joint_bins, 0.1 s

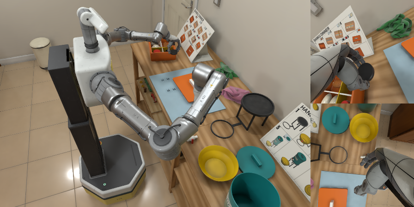R joints 53 83 -33 107 -82 95 -28, 539 -314 1134, 36 64 -68, -23 -64 -73, 68, tips 12 8 134, 26 93 136, 7 93 135, -11 43 71. L joints 32 59 -30 121 35 -89 65, 631 355 986, 3 0 -100, -96 -27 -3, 53, tips 13 -14 134, 26 -84 135, 7 -83 135, -12 -46 60. Torso joints 736. Base. Camera 84 -1002 1919, 20 66 -72, 96 -28 0

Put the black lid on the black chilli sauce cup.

128 128 128 128 128 128 128 167 128 128 128 128 128 128 128 128 128 128 128 128 123 132 134 124 127 130 130 94 128 128 128 128 128 128 128 128 128 128 128 128 128 128 128 128
